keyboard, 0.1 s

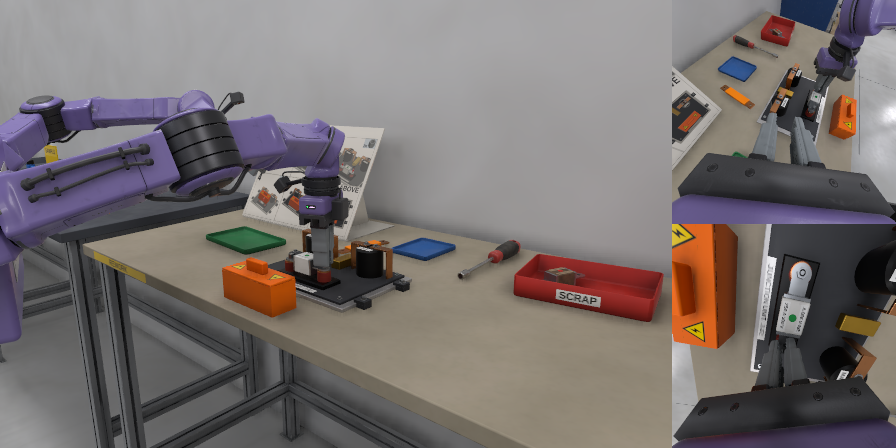R -31 316 968, 0 100 0, 37 0 93, 9. L -174 175 1189, 71 58 -40, -49 0 -87, 22. Base. Camera 381, -1 25 97, 100 2 0

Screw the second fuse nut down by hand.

R> e10 x9
